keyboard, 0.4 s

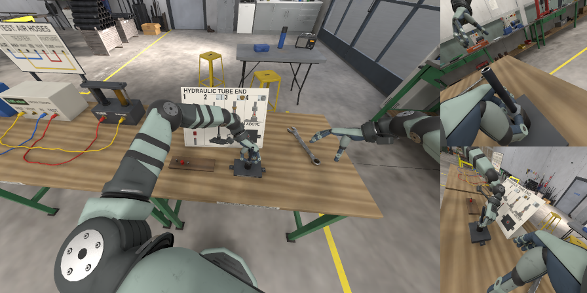R 377 412 339, -36 91 -21, -50 0 87, 81, tips 13 -10 103, 18 89 104, 3 89 105, -11 90 102. L 131 552 378, -7 91 -42, -99 -1 15, 10, tips 14 -23 90, 18 -55 92, 6 -36 54, -8 -34 49. Base. Head 25 49. Camera 612, 0 76 65, 100 0 0

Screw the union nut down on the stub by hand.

R> d1 L> a1 e30 x10 thumb -1 14 6 index 0 -13 8
